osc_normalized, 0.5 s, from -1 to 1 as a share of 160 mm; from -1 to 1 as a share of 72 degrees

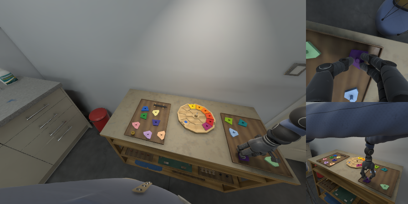R 536 -431 41, 0 0 -100, -26 97 0, 17, tips 0 -21 177, 15 19 178, -15 19 178. Base. Camera 131 21 707, 67 25 -70, 35 -94 -1

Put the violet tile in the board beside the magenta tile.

[-0.004, 0.000, -0.031, 0.000, 0.000, 0.000, 0.77, 0.000, 0.000, 0.000, 0.000, 0.000, 0.000, 0.000, 0.000, 0.000, 0.000, 0.000, 0.000]
